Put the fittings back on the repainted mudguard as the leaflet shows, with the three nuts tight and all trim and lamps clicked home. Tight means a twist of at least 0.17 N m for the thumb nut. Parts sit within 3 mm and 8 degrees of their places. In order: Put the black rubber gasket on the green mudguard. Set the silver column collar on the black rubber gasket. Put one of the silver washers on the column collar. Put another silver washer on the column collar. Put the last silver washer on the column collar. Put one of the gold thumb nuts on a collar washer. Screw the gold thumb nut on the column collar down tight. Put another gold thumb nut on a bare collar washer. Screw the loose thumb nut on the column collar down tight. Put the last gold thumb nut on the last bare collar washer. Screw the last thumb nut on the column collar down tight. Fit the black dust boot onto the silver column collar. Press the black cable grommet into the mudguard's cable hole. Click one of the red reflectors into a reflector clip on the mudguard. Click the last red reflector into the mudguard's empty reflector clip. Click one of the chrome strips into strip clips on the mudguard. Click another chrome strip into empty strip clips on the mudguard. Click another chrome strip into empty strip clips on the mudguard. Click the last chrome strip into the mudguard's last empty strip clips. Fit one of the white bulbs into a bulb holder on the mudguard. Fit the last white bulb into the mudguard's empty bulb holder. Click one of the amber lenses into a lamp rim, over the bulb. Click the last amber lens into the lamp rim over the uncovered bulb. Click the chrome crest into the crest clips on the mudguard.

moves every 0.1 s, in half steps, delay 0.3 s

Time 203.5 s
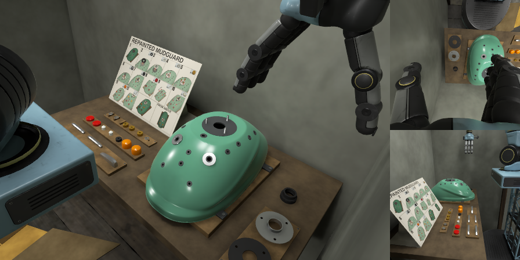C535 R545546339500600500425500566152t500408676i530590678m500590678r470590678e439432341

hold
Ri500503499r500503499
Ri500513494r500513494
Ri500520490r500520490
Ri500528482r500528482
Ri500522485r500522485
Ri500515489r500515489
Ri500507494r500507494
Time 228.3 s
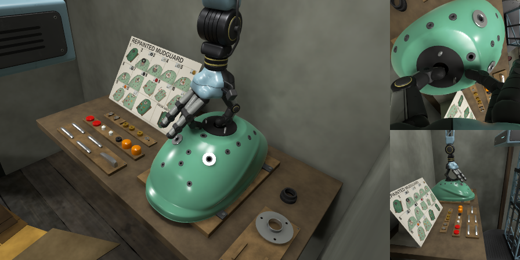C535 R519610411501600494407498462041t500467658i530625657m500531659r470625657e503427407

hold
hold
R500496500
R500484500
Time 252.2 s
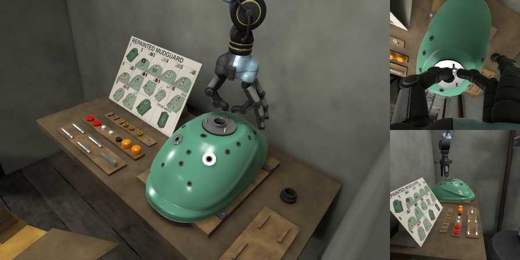C535 R534601420500600500593500464008t500482658i530601674m500513659r470600673e450452416

R497518497
R500512498
R500506502
hold
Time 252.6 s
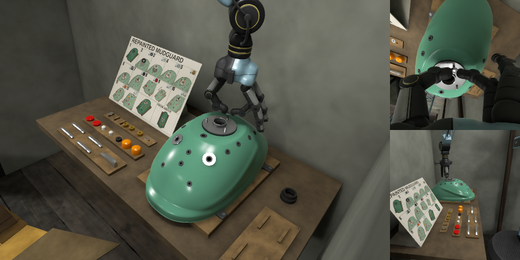C535 R533604420500600500593500464008t500482658i530601674m500513659r470600673e450454416

R500502500
hold
R500500498
R498500498
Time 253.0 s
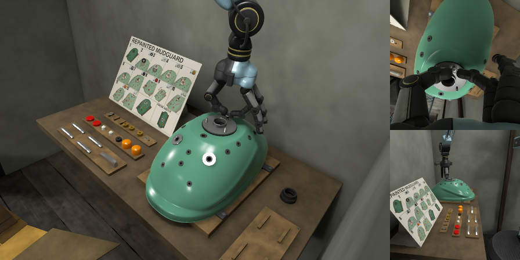C535 R533605420500600500593500464008t500482658i530601674m500513659r470600673e451455416

R496502501
hold
R500506502
R502510502
R500512500
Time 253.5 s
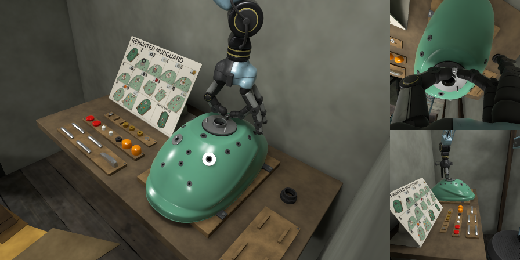C535 R533605420500600500593500464008t500482658i530601674m500513659r470600673e451455416

R500510498
hold
hold
R500500500
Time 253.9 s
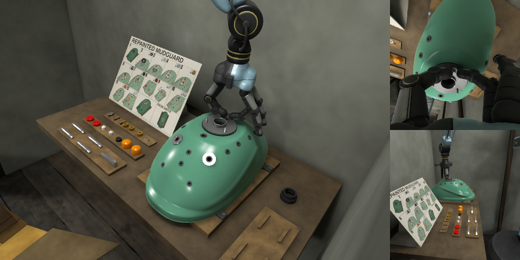C535 R533607420500600500593500464008t500483658i530601674m500513659r470600673e452456416

hold
Rt500502499m500497499
Rt500501500m500499500
Rt500499500m500501500
hold
Rt500498500m500502500
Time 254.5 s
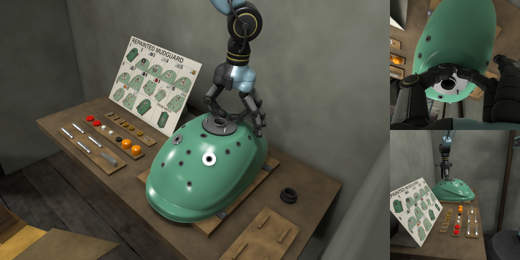C535 R533608420500600500593500464008t500483658i530601674m500513660r470600673e452456416

Rt500498500
Rt500496500i500507496m500504500r500507496
Rt500496500i500515491m500505500r500514492
Ri500516490m500505500r500515491
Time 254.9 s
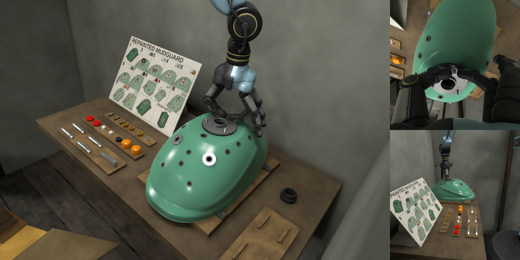C535 R533608420500600500593500464010t500481658i530601674m500515660r470600673e452456416

Ri500515489r500513491
Ri500510492r500511492
Ri500507494r500509493
R500496500i500504496r500506495
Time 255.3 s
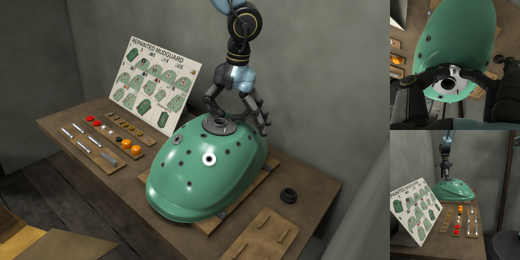C535 R533608420500600500593500464019t500478658i530615665m500520660r470613666e452456416

R498482500r500504497
R493468504i500502498
R477464516500502500500e466474506
R457470528500504500500e452478513
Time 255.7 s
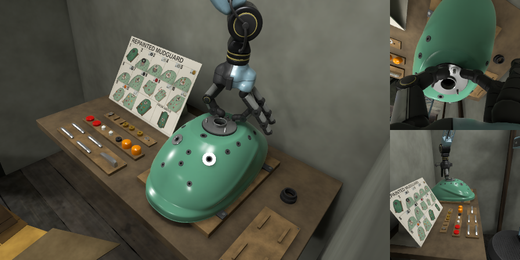C535 R533607420500600500593500464020t500477658i530623658m500520660r470623658e452456416

R436478541500506500500e438478518
R421482549500506500500e429478520
R411490551498506500500
R410496555498508500500
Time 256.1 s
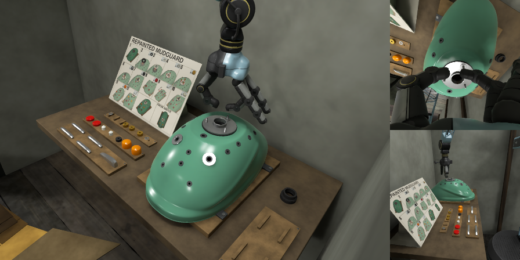C535 R526600425500600500592500462020t500477658i530625656m500520660r470625657e445451417

R412504555500508502500
R412508555500506502500e431500520
R410512555500506500500e425508521
R409516558500508500500e428510518
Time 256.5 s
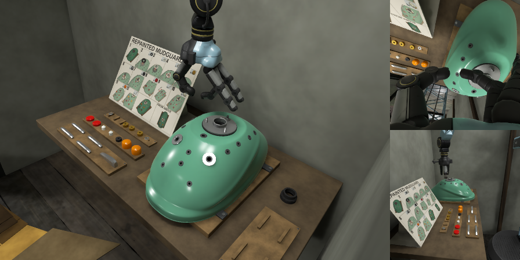C535 R507599436501600500590499457020t500477658i530625656m500520660r470625657e429447422

R412520557500508500500e434514517
R416524554500506500500e436518517
R416532554500506500500e440524516
R414538554500508500500e442530515
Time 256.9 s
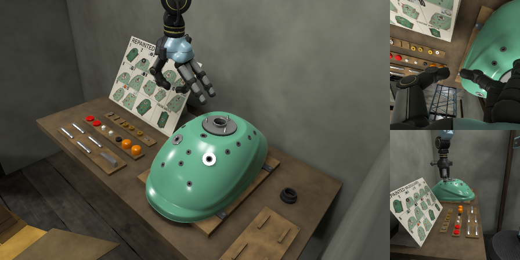C535 R487602449500600500588500452020t500477658i530625656m500520660r470625657e413447426

R415544550500508502500e444536515
R417546550500506502500e443536513
R419548549502506500500e445540512
R421548549502506500500
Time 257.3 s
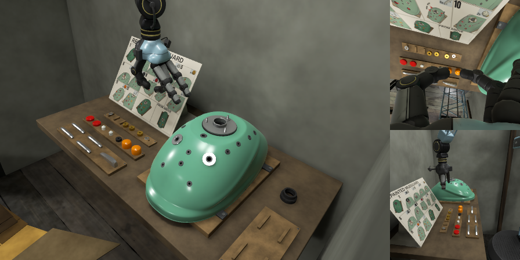C535 R469609460500600499585499447020t500477658i530625656m500520660r470625657e399453429

R422552546500508500500
R424556544500508500500
R426560544502506500500e455554508
R428560545502506500500e454558506
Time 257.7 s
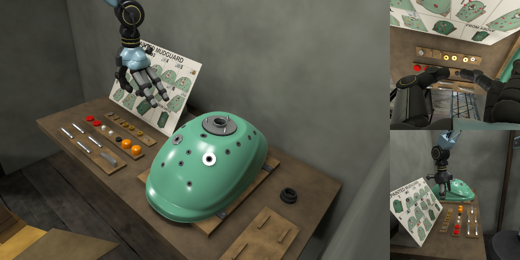C535 R451620471500600500582500443020t500477658i530625656m500520660r470625657e387462432

R432560542502508500500e458562505
R436560541502506502500e466560504
R444554535502504502500
R459546528502504500500
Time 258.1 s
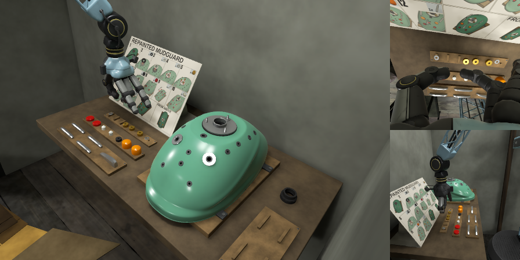C535 R434633481500600499578499438020t500477658i530625656m500520660r470625657e377474434

R477536516502504500500
R489528505
R498514498
R500504500
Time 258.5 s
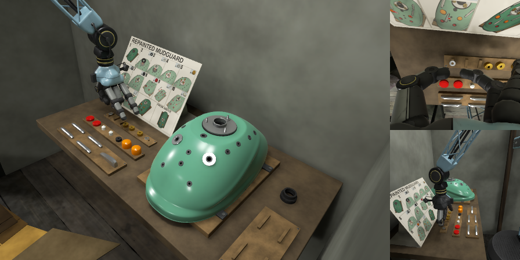C535 R424644488500600499576499435020t500477658i530625656m500520660r470625657e370487434

hold
hold
R502518500
R504534499
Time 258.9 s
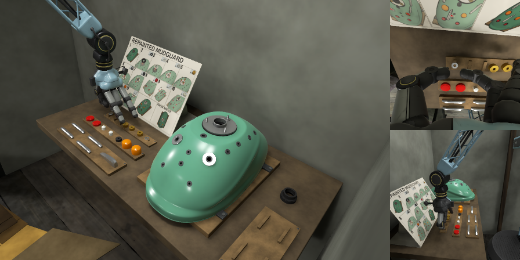C535 R423647488500600500576500435020t500477658i530625656m500520660r470625657e370490435

R504532499
R502518500
R500506498
R500502498
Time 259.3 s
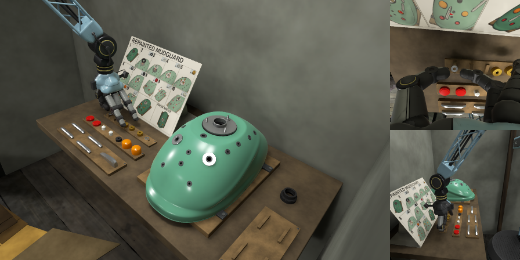C535 R423652488500600500576500435020t500477658i530625656m500520660r470625657e371493435

hold
Rt500502500m500499500
Rt500505500m500495500
hold
Rt500504500m500495500
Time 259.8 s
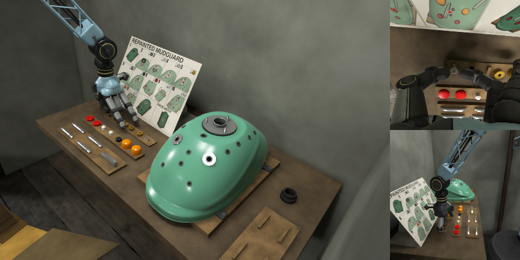C535 R423654488500600500576500435020t500477658i530625656m500520660r470625657e372495435

Rt500504500m500495500
Rm500495500
Rt500499499i500499501m500498499
Rt500501498i500495504m500496497r500496503
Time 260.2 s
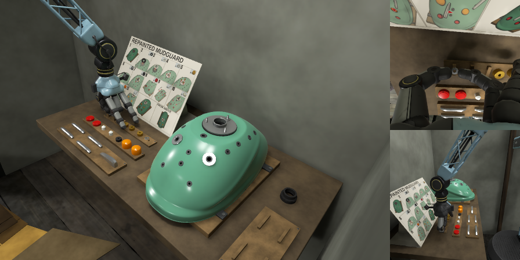C535 R423654488500600500576500435011t500482658i530625656m500516660r470625657e372495435

Ri500493506r500492507
R500498500t500503499i500492506m500495498r500492507
R500496500i500492506r500492506
R500490500i500492506r500493505
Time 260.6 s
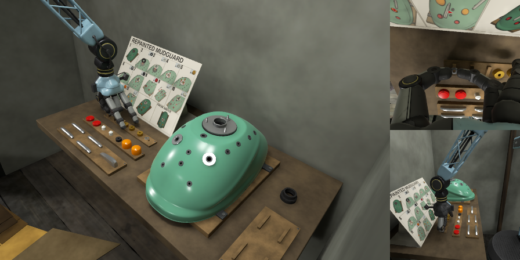C535 R423654488500600500576500435009t500482658i530622659m500514660r470622659e372495435

R502482498i500492505r500495504
R509474494i500492505r500493505
R517468486500498500500i500492505r500494504e498474498
R531458474498494500500r500498501e508460498
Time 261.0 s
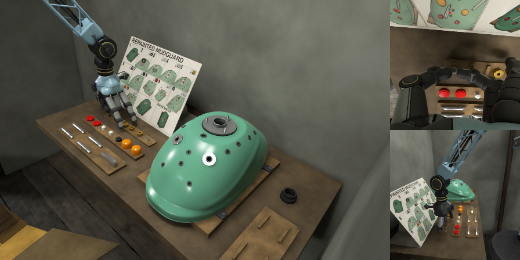C535 R423652488500600500576500435009t500482658i530613666m500514660r470613666e372494435

R541446466498492500500i500495503r500499500e522444499
R555438455500492500500i500495503r500498501e532430497
R564432448500490500500r500496502e538428495
R568432446498488500500r500495503e541430493
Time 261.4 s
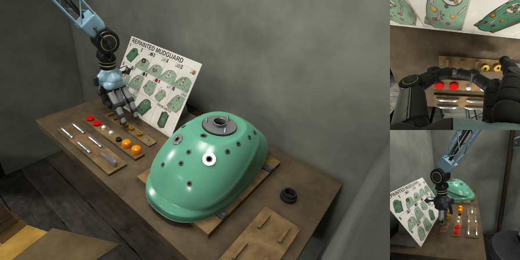C535 R428644484500600500578500437009t500482658i530605671m500514660r470608670e372487435

R568436446498490500500e543434490
R571438445498490500500r500496502e549438489
R573436442498490500500e548440487
R575438440498490500500e548442485
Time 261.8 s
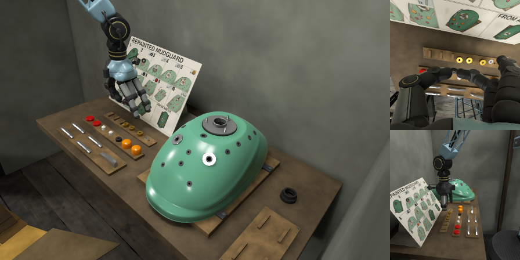C535 R442630473500600501582500443009t500482658i530600673m500514660r470604672e381471434

R576442438498490500500e551446482
R576448439498488500500e553452482
R577452441498488500500e553458482
R577456443498490500500e553462482
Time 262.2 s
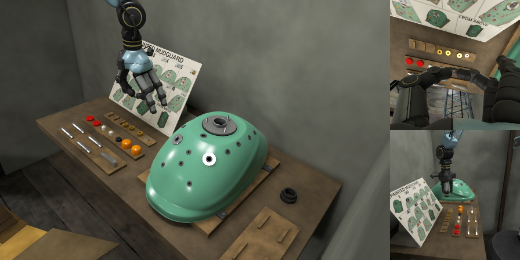C535 R458616460500600500586500450009t500482658i530600674m500514660r470601674e392457431

R577458441500490500500e555468481
R580460437500490500500e559468478
R581464432498490500500
R583468434498490500500
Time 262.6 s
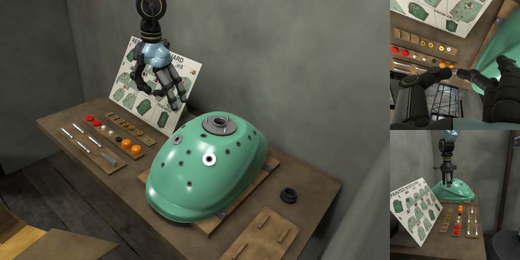C535 R475606448500600500590500457009t500482658i530600674m500514660r470601674e405447426

R584470436500490500500
R586474435500490500500e562486476
R585478433498490498500
R583488434498490498500
